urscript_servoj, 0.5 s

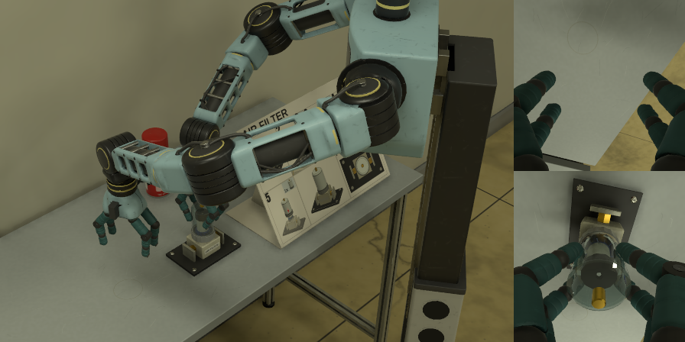R joints 68 10 -108 76 72 -64 -83, 431 -6 928, 0 0 -100, -92 40 0, 29, tips 20 -22 130, 19 23 130, -19 23 130, -19 -24 131. L joints 75 32 -99 71 -97 70 -150, 541 187 1001, -1 0 -100, -98 20 1, 81, tips 19 49 131, 19 -49 131, -19 -49 131, -19 49 131. Torso joints 911. Base. Camera 48 1472 2161, 14 -80 -59, -98 -18 1
servoj([1.1877, 0.1749, -1.8867, 1.3180, 1.2611, -1.1257, -1.4514]) # right
rq_move(189) # right
set_thumb([0.020, -0.022, 0.130]) # right
set_index([0.019, 0.023, 0.130]) # right
set_middle([-0.019, 0.023, 0.130]) # right
set_ring([-0.019, -0.024, 0.131]) # right
servoj([1.3053, 0.5521, -1.7251, 1.2463, -1.6979, 1.2247, -2.6111]) # left
rq_move(70) # left
set_thumb([0.019, 0.049, 0.131]) # left
set_index([0.019, -0.049, 0.131]) # left
set_middle([-0.019, -0.049, 0.131]) # left
set_ring([-0.019, 0.049, 0.131]) # left
set_torso([0.911])
set_base([0.000, 0.000, 0.0000])

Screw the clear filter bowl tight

servoj([1.1014, 0.1995, -1.7634, 1.3181, 1.1685, -1.2015, -0.1558]) # right
rq_move(223) # right
set_thumb([0.019, 0.009, 0.114]) # right
set_index([0.019, -0.021, 0.102]) # right
set_middle([-0.019, -0.021, 0.102]) # right
set_ring([-0.019, 0.021, 0.103]) # right
servoj([1.3058, 0.5526, -1.7254, 1.2486, -1.6985, 1.2251, -2.6093]) # left
set_thumb([0.018, 0.049, 0.131]) # left
set_base([0.000, 0.000, -0.0004])
